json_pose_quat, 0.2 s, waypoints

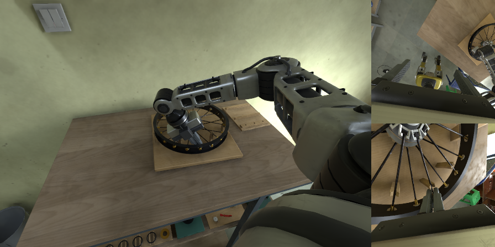R 398 -351 79, -29 -41 -87, -47 -73 50, 5. L 400 49 510, 0 0 -100, 0 -100 0, 110. Base. Head -39 39. Camera 106 -54 507, 60 -49 -63, -63 -77 0
{"right": {"position": [0.398, -0.351, 0.079], "rotation": [0.245, 0.925, -0.277, -0.082], "gripper": 0.005}, "left": {"position": [0.400, 0.049, 0.510], "rotation": [0.001, 1.000, 0.001, 0.000], "gripper": 0.110}, "base": [0.000, 0.000, 0.000], "head": [-0.686, 0.681]}

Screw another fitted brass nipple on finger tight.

{"right": {"position": [0.396, -0.353, 0.077], "rotation": [0.053, 0.966, -0.250, -0.039], "gripper": 0.000}, "left": {"position": [0.400, 0.048, 0.510]}, "base": [0.000, 0.000, 0.001], "head": [-0.684, 0.680]}
